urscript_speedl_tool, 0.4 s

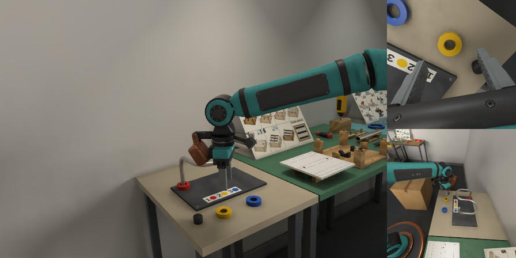R 69 375 787, 0 100 0, -29 0 -96, 68. Camera 501, -2 25 97, 100 9 0

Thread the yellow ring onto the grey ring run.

speedl(in_tool([-0.023, -0.016, 0.113, 0.00, 0.00, -0.02]), a=5)
rq_move(98)
